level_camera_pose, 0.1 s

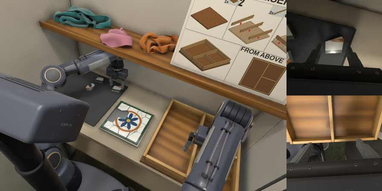R 274 544 278, 0 100 0, 91 0 -41, 110. L -77 677 752, 0 100 0, 95 0 -32, 60. Base. Camera 717, 8 70 71, 99 -12 0
R569636319500600500591500459110 L481669438500600500595500468060 B500500500

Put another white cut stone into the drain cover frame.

L481670438
